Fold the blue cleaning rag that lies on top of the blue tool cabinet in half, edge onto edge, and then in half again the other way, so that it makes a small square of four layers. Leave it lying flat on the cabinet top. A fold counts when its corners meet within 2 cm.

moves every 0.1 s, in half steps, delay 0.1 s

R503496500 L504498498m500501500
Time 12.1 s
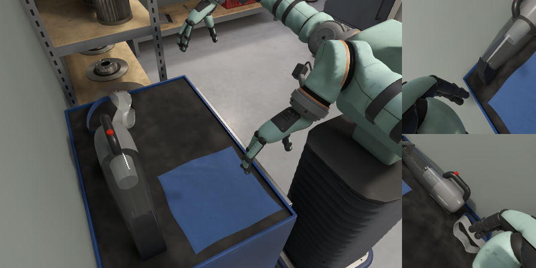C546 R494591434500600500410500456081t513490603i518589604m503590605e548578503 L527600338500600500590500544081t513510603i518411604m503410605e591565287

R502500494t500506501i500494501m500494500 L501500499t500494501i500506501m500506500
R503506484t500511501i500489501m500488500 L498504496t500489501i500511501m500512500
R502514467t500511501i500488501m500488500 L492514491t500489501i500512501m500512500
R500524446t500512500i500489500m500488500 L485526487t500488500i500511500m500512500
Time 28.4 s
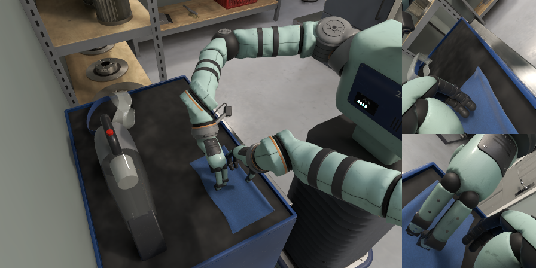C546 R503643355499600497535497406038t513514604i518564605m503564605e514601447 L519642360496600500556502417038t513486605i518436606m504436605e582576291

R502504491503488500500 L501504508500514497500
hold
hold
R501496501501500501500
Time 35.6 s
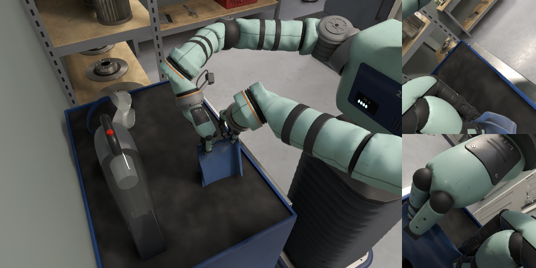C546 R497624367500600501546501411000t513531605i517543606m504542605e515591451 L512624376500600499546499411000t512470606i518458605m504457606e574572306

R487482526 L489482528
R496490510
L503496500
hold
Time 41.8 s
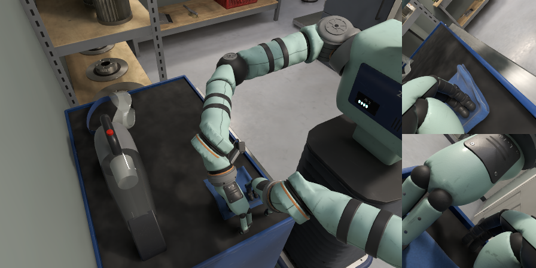C546 R515650332500600501546501411039t513513605i518565605m503564605e517605422 L530650341501600500546499411039t513486605i518435605m504436605e594586277

R504460514500514500500 L504474501500488500500
R505444528500520500500 L507462501499480501500
R509436550500524500500 L511452499499474501500
R511434569500528500500e488446580 L517446499500472500500
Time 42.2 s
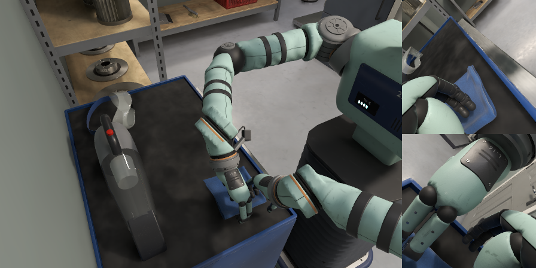C546 R515641336500600501535501406039t513514605i518565605m503564605e516600427 L531644341500600499556499417039t513486605i518435605m504436606e596580277

R512442583500532500500 L521444497500470500500
R512450589500532500500 L525446493500468500500e533436502
R513456591501530499500 L532450491500468500500e537438503
R513462591501530499500 L536454489500470500500e538450502
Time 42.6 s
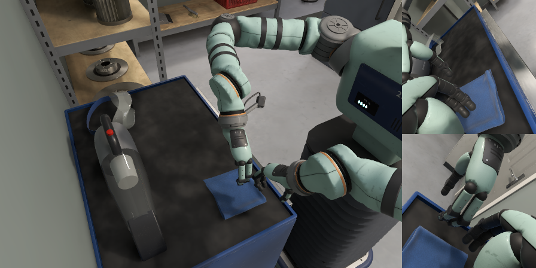C546 R517629354499600500512500401039t513514605i518565605m503564605e514589447 L536632339500600500574500433039t513486605i518435605m504436606e603567276

R514468593501532499500 L540456488500470500500e544456499
R514470595501532499500 L543460488500468497500e542466497
R514472593501530499500 L543464488500470497500e542472497
R512476586501528499500 L542468486500472500500e542476497
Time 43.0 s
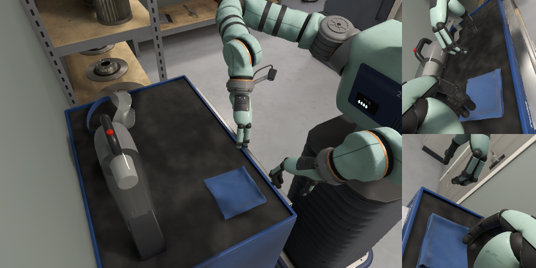C546 R520622375500600500488500401039t513514605i518565605m503564605e520580469 L544624336500600500588499452039t513486605i518435605m504436606e613557276

R510482573501522499500 L536476487500476500500e535480499
R508486558501518499500 L529482491499482499500
R505490539501512499500 L521488495499488499500
R503494524503508500500 L512492495500492500500
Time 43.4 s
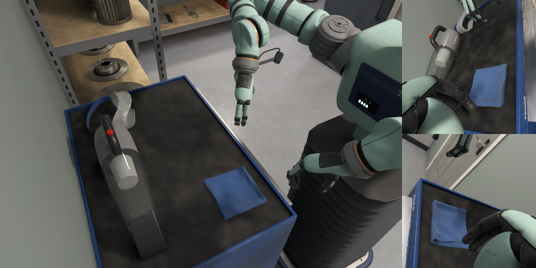C546 R522619389500600500472500404039t513514605i518565605m503564605e530575484 L551619334500600499594500467039t513486605i518435605m504436606e621552275

R502496510 L505494497
hold
L503498500
hold
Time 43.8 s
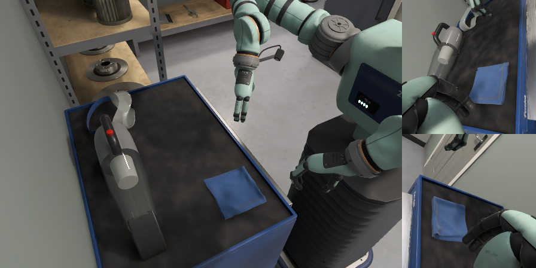C546 R522619391500600501470501405039t513514605i518565605m503564605e532574487 L552618333500600500595500470039t513486605i518435605m504436606e623551275

hold
hold
L503496503
hold
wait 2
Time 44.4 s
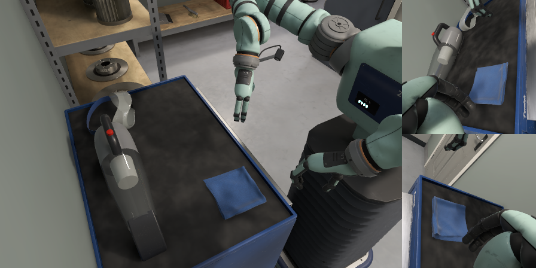C546 R522619391500600501470501405039t513514605i518565605m503564605e532574487 L552618334500600500595500469039t513486605i518435605m504436606e623551275

L486506504
L466516508499500499500
L440530514497500497500
L420542520496500496500
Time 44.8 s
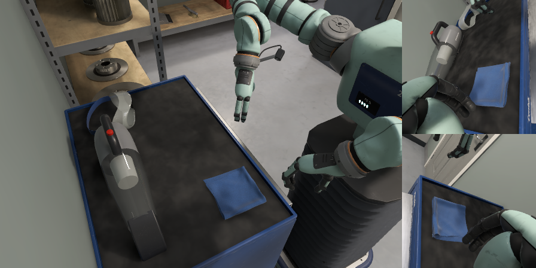C546 R522618391500600501470501405039t513514605i518565605m503564605e532574487 L547621335501600499595498469039t513486605i518435605m504436606e618552277

L412550524496500496500
L414552525497500497500
L416556525496500499500
L422558527496502499500
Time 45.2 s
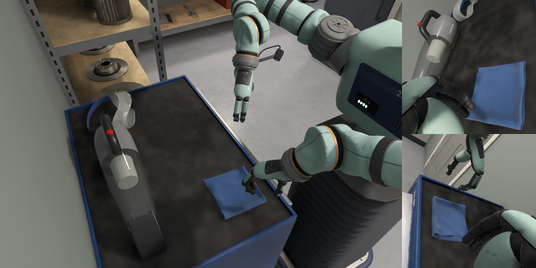C546 R522619391500600501470501405039t513514605i518565605m503564605e532574487 L527633340506600496595493470039t513486605i518435605m504436606e598557285

L435554528
L449548524497500500500
L468536517e462528533
L485524514
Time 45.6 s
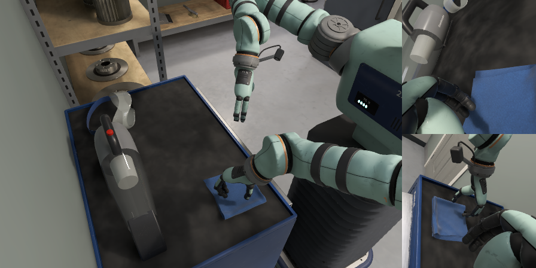C546 R522619391500600501470501405039t513514605i518565605m503564605e532574487 L514645345508599493595490469039t513486605i518435605m504436606e583567294

L495512509
L499506504
L500504506
L498502509
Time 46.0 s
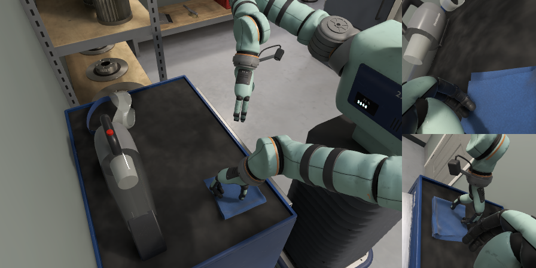C546 R522619391500600501470501405039t513514605i518565605m503564605e532574487 L512648347507600493595491469039t513486605i518435605m504436606e580569297

L496500510
L498500509
L499500510
L499500510
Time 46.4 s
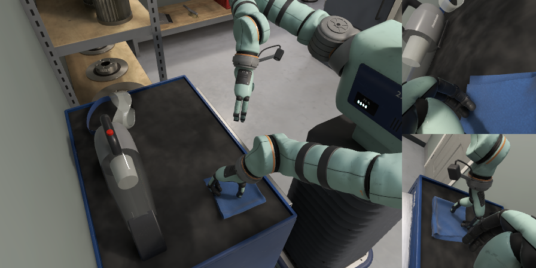C546 R522619391501600501470501405039t513514605i518565605m503564605e532574487 L511649350507600493595491469039t513486605i518435605m504436606e579570299

L499498507
L500498506
L502498504
L501498501
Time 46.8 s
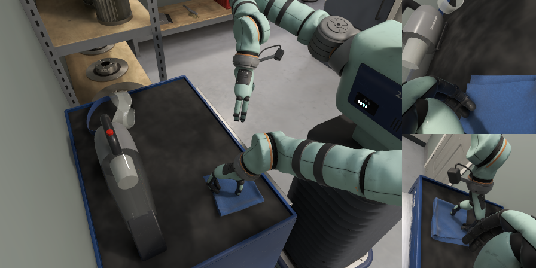C546 R522619391500600501470501405039t513514605i518565605m503564605e532574487 L510649351507600493595491469038t513486605i518436605m504436605e578571301

Lm500499500
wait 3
Lm499499500
L503498497
Li500499501
hold
hold
R497500497497504497500
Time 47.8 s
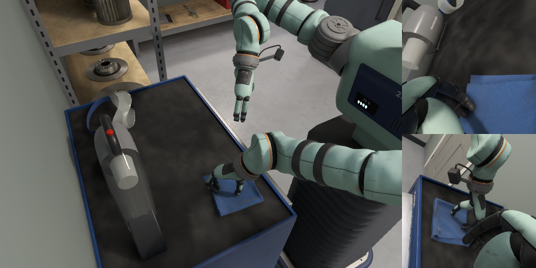C546 R522619391500600501470501405039t513514605i518565605m503564605e532574487 L510649351507600493595491469039t513486605i518435606m503435605e578571301

R488502492497508495500 Lm501500500
R476508484497512489500
R466516475493518483500
R460522470490524481500 Li501500500
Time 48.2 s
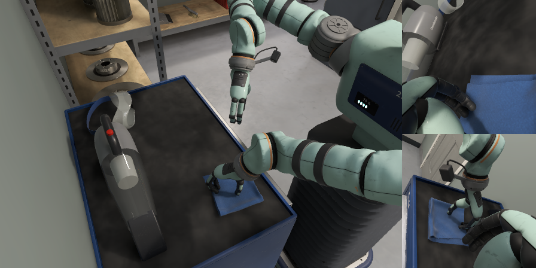C546 R519620390506600498465501406039t513514605i518565605m503564605e531575486 L510649351507600493595492469039t513486605i518435606m503435605e578571301

R460524467490526481500 Li501500499
R463528467490526481500
R467532465492526479500 Li500499499
R470534465490528478500
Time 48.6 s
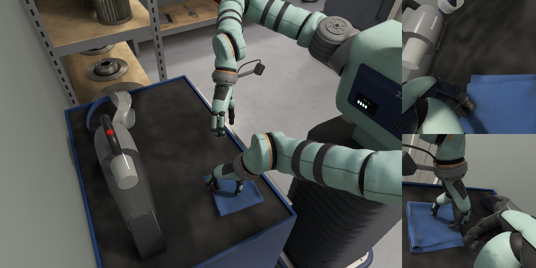C546 R510626383520597489448501415039t513514605i518565605m503564605e526580480 L510649351507600493595492469039t513486605i518436605m504435605e578571301

R474538463489528479500
R479540463490526481500
R484540464490526481500
R488540468490526481500 Lm499500500
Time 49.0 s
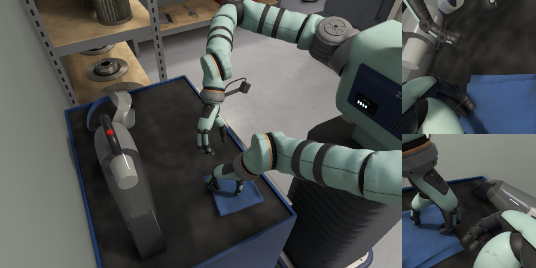C546 R504635374533592477432506426039t513514605i518565605m503564605e522586474 L510649351507600493595491469039t513486605i518435605m504435605e578571301

R494538473492522482500 Li499500501
R500530479494518486500
R503524484495514490500
R504516490497510495500e497506492
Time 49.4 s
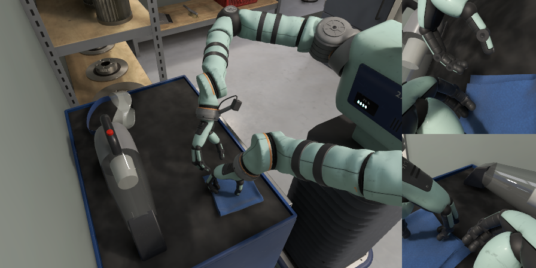C546 R502643368541585466422512438039t513514605i518565605m503564605e519592469 L510649351507600493595491469039t513486605i517435605m503435605e578571301

R504508493497506497500
R504508496
R503514500500500500500 Li501500500
R503512500 Lm501500501
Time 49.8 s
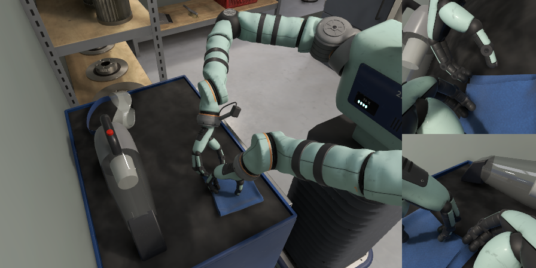C546 R502647366541583462420513442039t513514605i518565605m503564605e519594468 L510649351507600493595492469039t513486605i517435606m503435605e578571301

R503506500
R503502500
R503502500
hold
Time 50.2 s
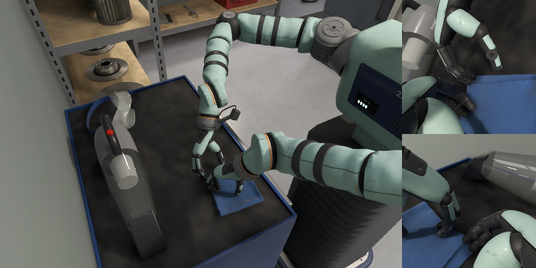C546 R502649366541583462420514442039t513514605i518565605m504564605e519595468 L510649351507600493595492469039t513486605i518436606m504435606e578571301

Lm500500499
Rm499501501
Rm499502501
Li499500499
R503502500496500496500
R503502500493502493500
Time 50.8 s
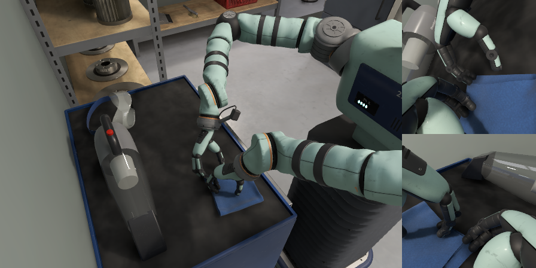C546 R502649366541583462420513442039t513514605i518565605m504564605e519595468 L510649351507600493595492469039t513486605i518436605m504435605e578571301

hold
Rm499503501
L501498501i501500501m500500501
hold
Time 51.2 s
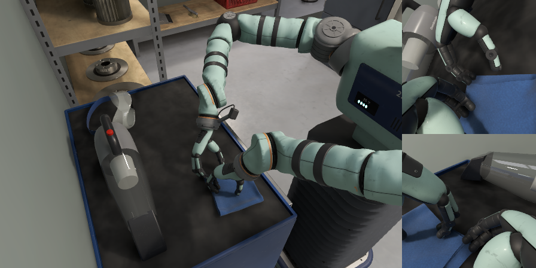C546 R502649366543580459420513442038t513514605i518565605m504564605e519596469 L510649351507600493595491469039t513486605i517435605m504435605e578571301

Rm499504501 L500496503
L499498504
R503502500 L499498504m499499500
L499498504
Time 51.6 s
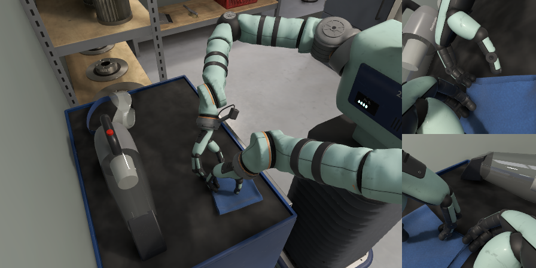C546 R502649366543580459420513442039t513514605i518565605m504564605e519596469 L510649352507600493595491469038t513486605i518436606m504436606e577571302

Rm499504502 L499498504i500499500
L500498503m500499500
hold
Rm498505502
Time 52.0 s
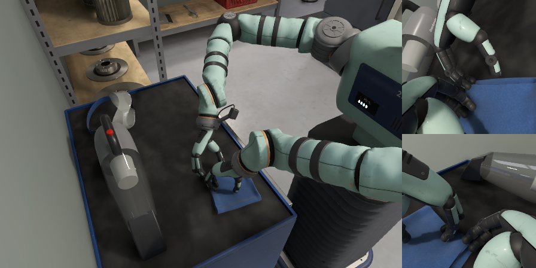C546 R502649366543580458420513442039t513514605i518565605m503564605e519596469 L509649353507600493595491469039t513486605i518435606m503435605e577571302

Li499499500
hold
Lm501500500
L501494499501496501500
R503504503m499506501 L503488497504492501500
R502504504 L505482491509486502500i501500500
R500504506 L507478483513478506500
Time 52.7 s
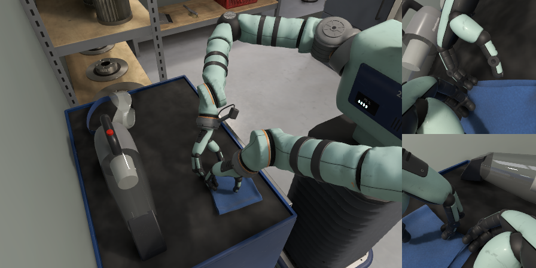C546 R502649367543580458420513442039t513514605i518565605m503564605e519596469 L509648353506600495596492472039t513486605i517435606m504435605e577571302

R499502507 L511480475515472508500
R499502507501500499500 L514484469515470508500
R499504507 L515490465515470508500
L515494465517470507500
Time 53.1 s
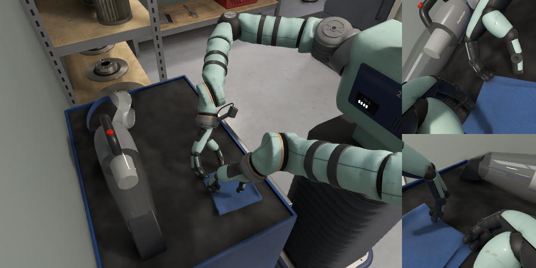C546 R502649368543580458420513442040t513514605i518565605m504566605e519596470 L511645348501600506600499491039t513486605i518435606m504435605e581568296

Rm498503501 L515500468516472506500
L514506472513476506500
Rm498502501 L507506483509482505500
L504506493506488502500
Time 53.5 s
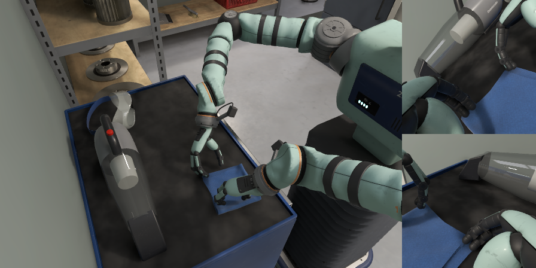C546 R502649368543580458420513442040t513514605i518565605m504566605e520596471 L514645342493598517599505512039t513486605i518435606m504435605e586570289

hold
Rm498501501
hold
hold
hold
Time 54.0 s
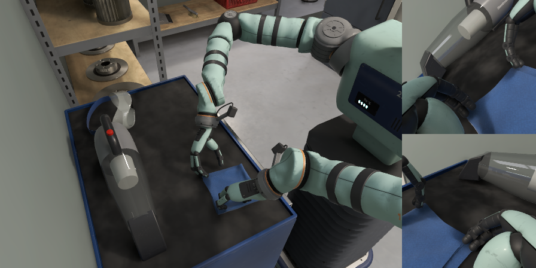C546 R501649368543580458420513442039t513514605i518565605m504566605e520596471 L514646341491598519598505517039t513486605i518435606m504435605e587572287

Rm498501501
L501498501
Rm498500501
hold
L500498500
Rm498500500
R503504503 L501500501
L503504500
L504508496
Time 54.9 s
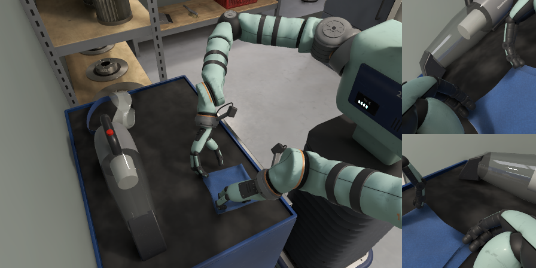C546 R501649368543580458420513442039t513514605i518565605m503565605e520596471 L514646341491598519598505517039t513486605i518435606m504435605e587572288

L503508497
L503508500e495500506
L501504501e495500506
L502500504
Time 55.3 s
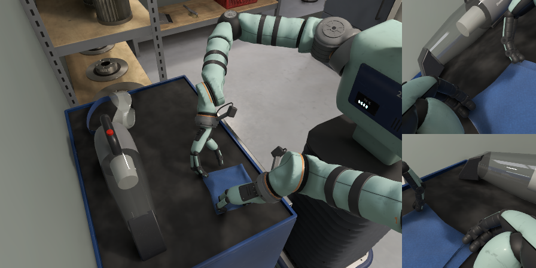C546 R501649368543580458420513442039t513514605i518565605m503564605e520596471 L514649340491598519598505517039t513486605i518435606m504435605e586573288

Rm499502501 L500500506
L499498507
L498498509
Rm499502502 L498498509
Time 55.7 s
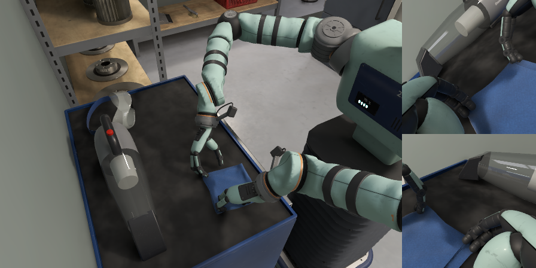C546 R501649368543580458420513442039t513514605i518565605m503564605e520596471 L514649341491598519598505517039t513486605i518435606m504435605e586573288

L498498509
L499498507
hold
hold
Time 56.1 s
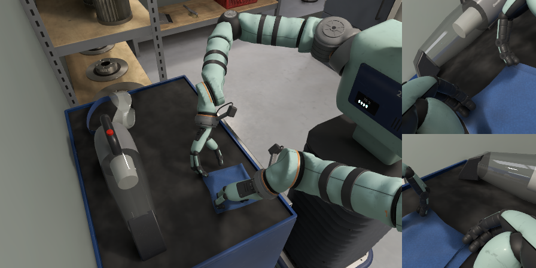C546 R501649368543580458420513442039t513514605i518565605m503564605e520596471 L513649343491598519598505517039t513486605i518435606m504435605e585573289

Rm499503501
hold
Rm500503501
L503500500506500502500
L501502499512500505500
Rm499503501 L502504494519500506500
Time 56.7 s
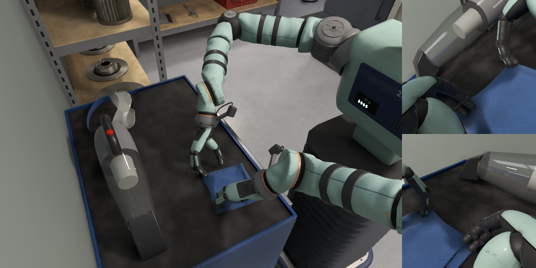C546 R501649368543580458420513442039t513514605i518565605m504564605e520596471 L513649343490597522598506517039t513486605i518435606m504435605e585574289

R504500498 L505504494525500508500
R504492498 L504506496526500510500m499500500
R508484497 L504506496525500511500
R517474483 L503504497520500510500t499500500
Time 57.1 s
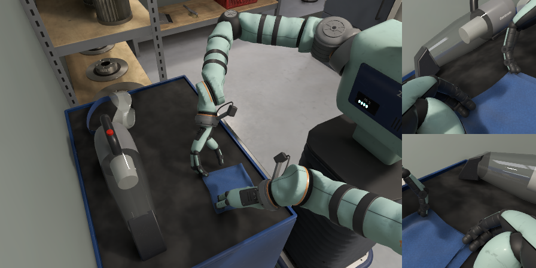C546 R502648368543580459420513442040t513514605i518565605m503566606e520596471 L513650343484591539598509519039t514486605i518435606m504435605e589581282

R529470467m500499499 L501504499516500506500
R537476455m501498499 L503506500
R544484448 L503504500t498500499
R544494448
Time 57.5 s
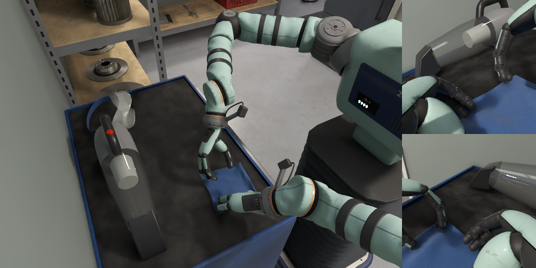C546 R508643361543580459420514442039t513514605i518565605m503566606e518594466 L513650343481586547598511519038t514486605i518435606m503435605e593587278

R538500451
R529504461 Lt497500500
R520508475
R511510491
